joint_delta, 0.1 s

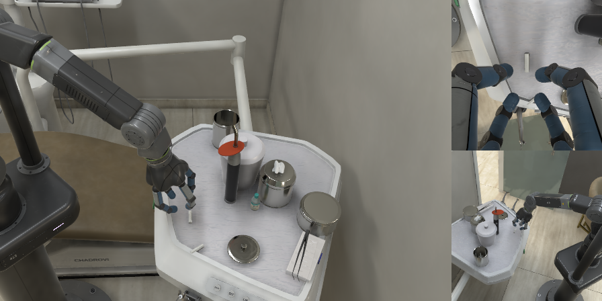R joints 80 -20 111 113 -150 -46 -162, 392 316 81, 21 20 -96, 98 -3 21, 44, tips 0 -34 147, 26 0 147, 0 26 147, -26 0 147. Camera 887 -150 909, -44 57 -69, 75 66 5

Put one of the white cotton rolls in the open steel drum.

R500500500500500500500492t500502499i495500498m500495498r505500498
